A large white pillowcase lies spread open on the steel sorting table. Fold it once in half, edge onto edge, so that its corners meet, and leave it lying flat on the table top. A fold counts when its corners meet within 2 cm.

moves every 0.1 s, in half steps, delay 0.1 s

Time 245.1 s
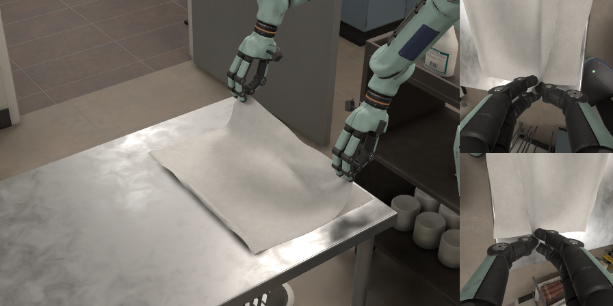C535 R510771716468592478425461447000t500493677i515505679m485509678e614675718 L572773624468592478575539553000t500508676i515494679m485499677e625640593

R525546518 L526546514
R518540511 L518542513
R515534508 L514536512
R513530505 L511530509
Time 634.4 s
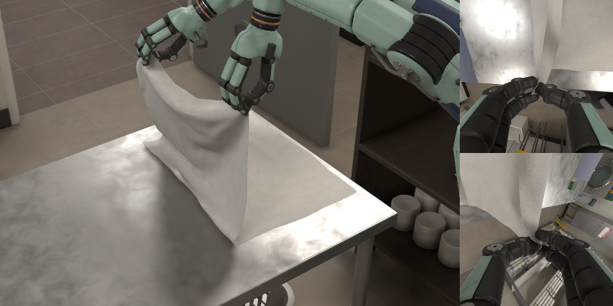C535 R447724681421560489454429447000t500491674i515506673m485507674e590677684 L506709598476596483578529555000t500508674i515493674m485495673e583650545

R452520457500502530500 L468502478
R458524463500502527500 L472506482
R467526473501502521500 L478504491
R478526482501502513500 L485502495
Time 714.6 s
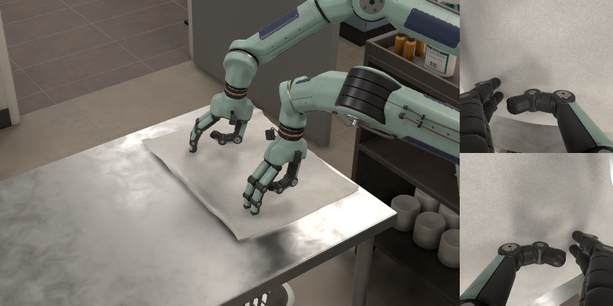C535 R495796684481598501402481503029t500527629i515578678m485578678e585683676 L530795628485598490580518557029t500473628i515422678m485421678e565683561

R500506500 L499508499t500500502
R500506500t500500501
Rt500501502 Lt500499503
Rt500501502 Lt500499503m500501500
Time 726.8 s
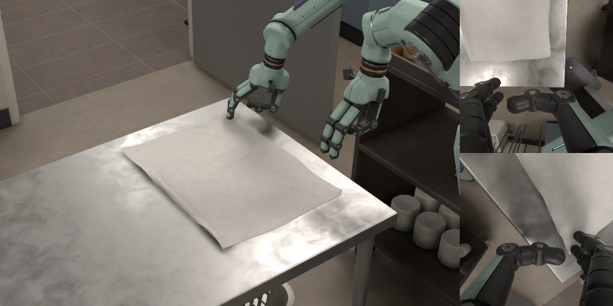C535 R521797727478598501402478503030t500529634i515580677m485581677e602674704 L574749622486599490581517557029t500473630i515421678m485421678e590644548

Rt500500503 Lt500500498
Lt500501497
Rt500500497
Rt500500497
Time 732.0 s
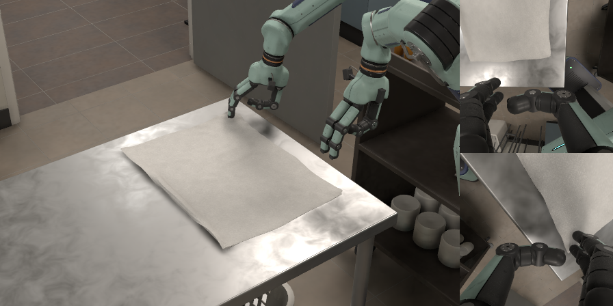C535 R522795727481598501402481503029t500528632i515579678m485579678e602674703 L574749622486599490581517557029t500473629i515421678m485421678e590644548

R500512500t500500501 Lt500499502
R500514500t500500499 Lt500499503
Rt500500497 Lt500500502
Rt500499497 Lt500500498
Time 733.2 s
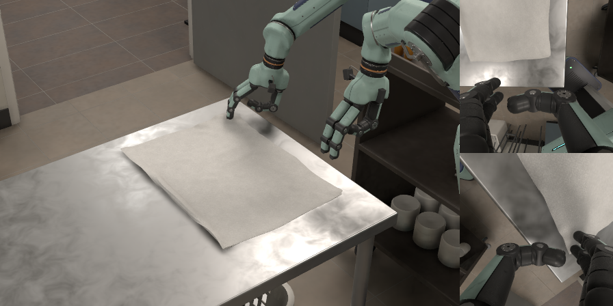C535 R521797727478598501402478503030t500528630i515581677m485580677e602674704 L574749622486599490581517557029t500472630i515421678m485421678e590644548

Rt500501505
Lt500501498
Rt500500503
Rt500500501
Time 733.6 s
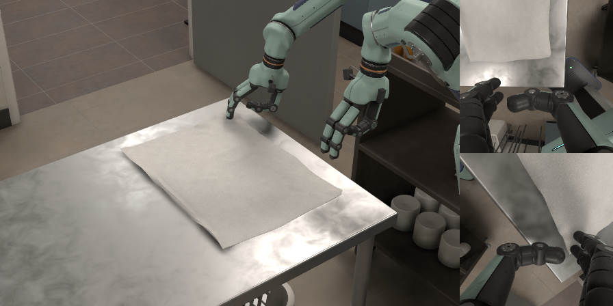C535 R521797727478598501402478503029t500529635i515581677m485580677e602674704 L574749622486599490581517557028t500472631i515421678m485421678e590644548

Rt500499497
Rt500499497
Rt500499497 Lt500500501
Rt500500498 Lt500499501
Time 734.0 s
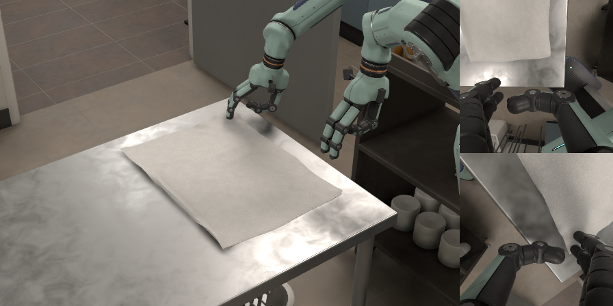C535 R521797727478598501402478503030t500528634i515581677m485580677e602674704 L574749622486599490581517557029t500473629i515421678m485421678e590644548

Lt500499502
Rt500501500 Lt500499502
Rt500500501
Rt500500502 Lt500500498
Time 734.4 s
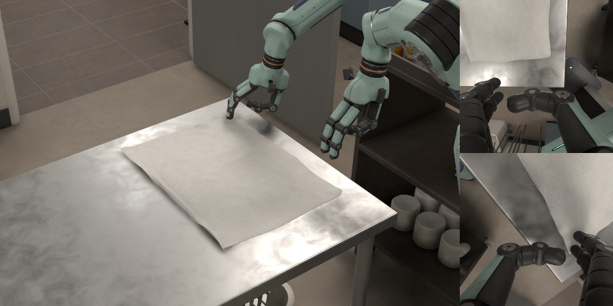C535 R521797727478598501402478503030t500529632i515581677m485580677e602674704 L574749622486599490581517557028t500472632i515421678m485421678e590644548

Rt500500503 Lt500501497
Rt500500502 Lt500501498
Rt500500497
Rt500499498
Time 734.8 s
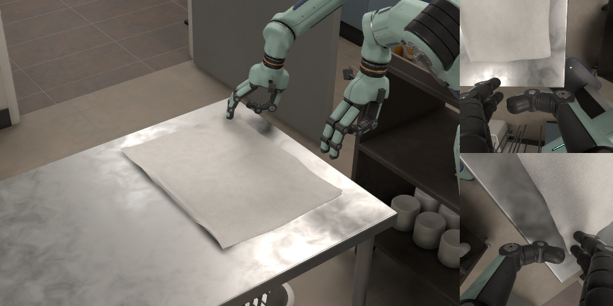C535 R521797727478598501402478503030t500528634i515581677m485580677e602674704 L574749622486599490581517557029t500472629i515421678m485421678e590644548

Rt500499497 Lt500500501
Rt500499498 Lt500500502
Lt500499502
hold
Rt500501501 Lt500500498
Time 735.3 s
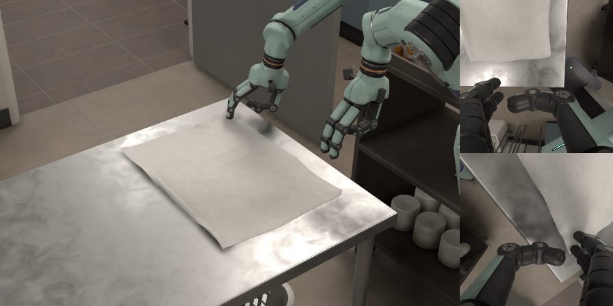C535 R521797727478598501402478503031t500527630i515581677m485580677e602674704 L574749622486599490581517557029t500472631i515421678m485421678e590644548

Rt500501503 Lt500501497
Rt500501504
Rt500501505
hold
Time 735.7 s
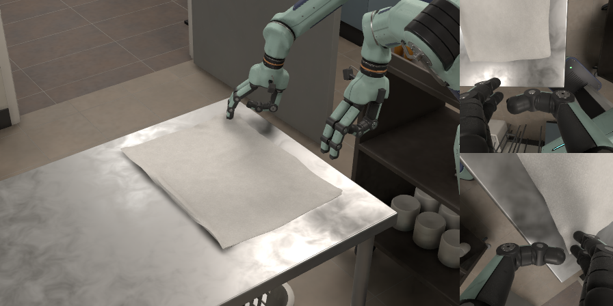C535 R521797727478598501402478503029t500529635i515581677m485580677e602674704 L574749622486599490581517557029t500473629i515421678m485421678e590644548

Rt500500502 Lt500500501
Rt500499497
Rt500499498 Lt500499502
Rt500499497 Lt500499502
Rt500500498 Lt500499502
Lt500500501
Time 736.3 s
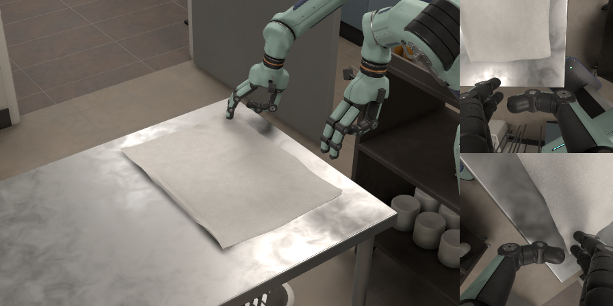C535 R521797727478598501402478503030t500528634i515581677m485580677e602674704 L574749622486599490581517557028t500472631i515421678m485421678e590644548

Rt500501500 Lt500501498
hold
Rt500500503 Lt500501497
Rt500500502 Lt500500499
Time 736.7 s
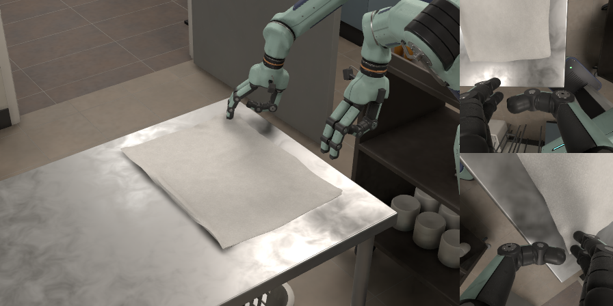C535 R521797727478598501402478503029t500529633i515581677m485580677e602674704 L574749622486599490581517557029t500473629i515421678m485421678e590644548

Rt500499497
Rt500499498 Lt500500501
Rt500499498 Lt500500502
R503508500t500500498
R503502500 Lt500499502
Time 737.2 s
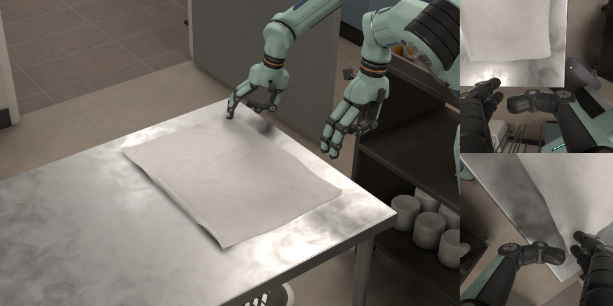C535 R521797727478598501402478503030t500528632i515581677m485580677e602674704 L574749622486599490581517557029t500472629i515421678m485421678e590644548

R506494500499502493500t500500499
R506484500499502493500t500500502 Lt500500498
R509472495 Lt500501497
R512462483500500497500t500500503
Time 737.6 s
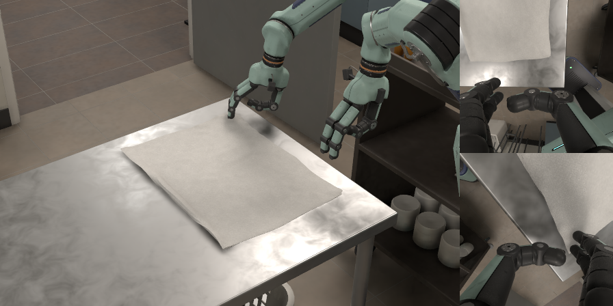C535 R522794727481598500402481504029t500528632i515579678m485579678e603672703 L573749622486599490581517557028t500472630i515421678m485421678e590644548

R515454472
R517450462t500500497
R518452464t500499497 Lt500500501
R515458472t500499497
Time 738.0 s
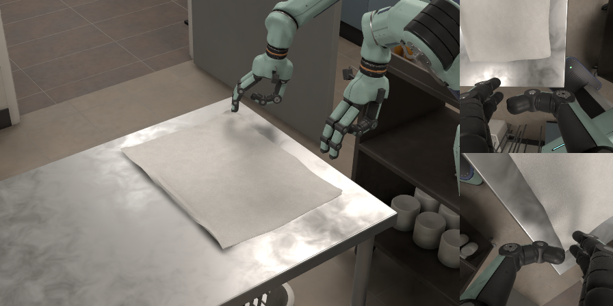C535 R525785721481598501402481503029t500528632i515579678m485579678e607662699 L574749622486599490581517557029t500473628i515421678m485421678e590644548

R511470482 Lt500500502
Lt500499502
Lt500499502
Rt500501501
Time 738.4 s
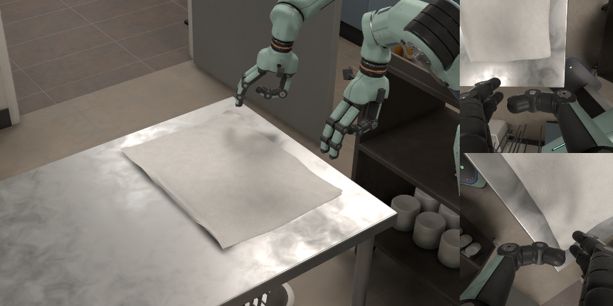C535 R527780718482598501402482504029t500527630i515579678m485579678e609659698 L574749622486599490581517557029t500472631i515421678m485421678e590644548

Rt500501502 Lt500501498
R501494499t500469534i500468500m500468500 Lt500531532i500534500m500534500
R501484501t500430545i500471500m500471500 L503498503t500575546i500531500m500531500
R501470501t500426537i500481499m500481499 L505496506t500575540i500521499m500521499
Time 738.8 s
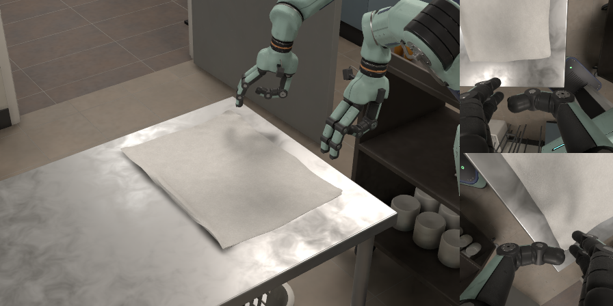C535 R527779718482598500402482504027t500524639i515573679m485573679e609659698 L574749622486599490581517557026t500476637i515427679m485427679e590644548

R500460503t500448516i500500499m500500499 L510494507t500550517i500500499m500500499
R501448501t500468503i500508500m500508500 L512494508t500527502i500492500m500492500
R503440500t500481499 L514494509t500516499i500491500m500491500
R507434499 L515494510t500513499
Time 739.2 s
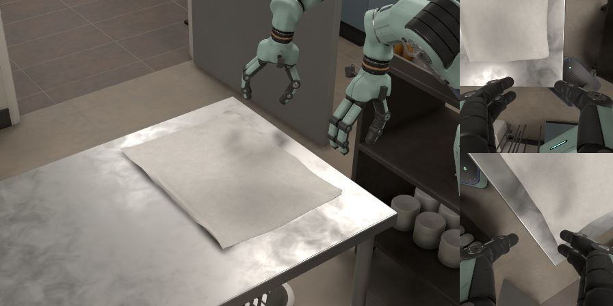C535 R527770718482598500402482503089t500446678i515558678m485558678e613654696 L576748623486599490581517557085t500552678i515444678m485444678e591643549

R512434495t500495499 L517494512
R513436491 L519496512
R515438486 L521496514i500499500m500499500
R518442484 L519496512
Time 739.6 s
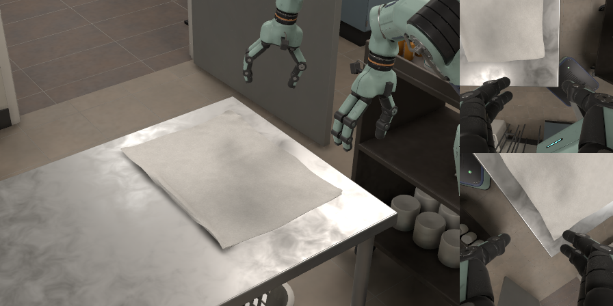C535 R529757717481598501402481503099t500438676i515560678m485560678e618649695 L579747626486599490581517557099t500562677i515440678m485440678e592643551

R516450485 L518496511
R515462486 L515496508
R512470489 L511498509
R507478493 L505498506
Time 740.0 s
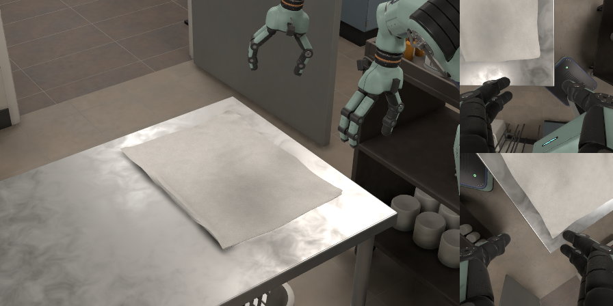C535 R533746714482598501402482503099t500438676i515560678m485560678e625642692 L583746628486599490581517557100t500562677i515440678m485440678e593642554

R503488497 L503500503
hold
hold
hold
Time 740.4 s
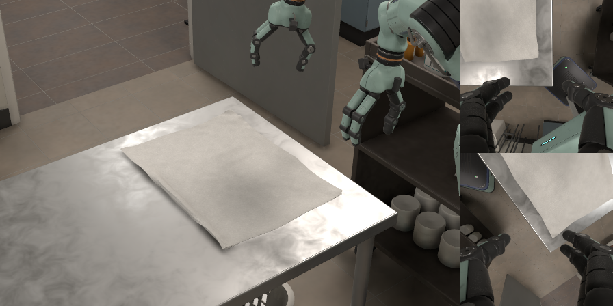C535 R534744713482598500402482504099t500438676i515560678m485560678e626641692 L583746629486599490581517557100t500562677i515440678m485440678e593642554

hold
hold
hold
hold
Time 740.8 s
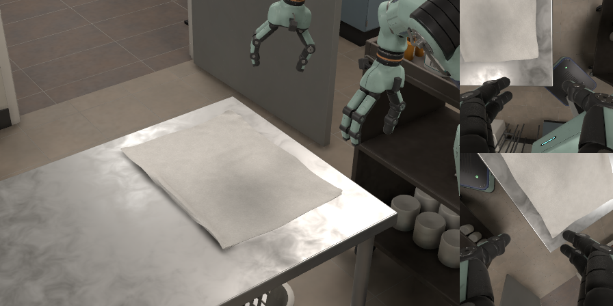C535 R534744713482598500402482504099t500438676i515560678m485560678e626641692 L583746629486599490581517557100t500562677i515440678m485440678e593642554

hold
hold
hold
hold
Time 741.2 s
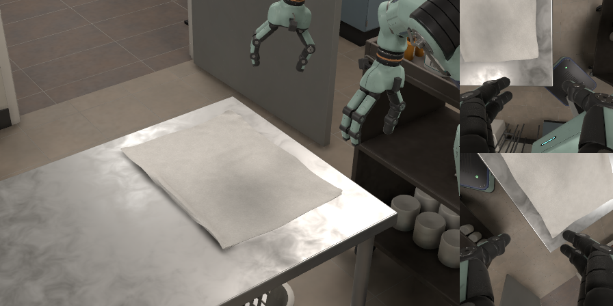C535 R534744713482598500402482504099t500438676i515560678m485560678e626641692 L583746629486599490581517557100t500562677i515440678m485440678e593642554

done
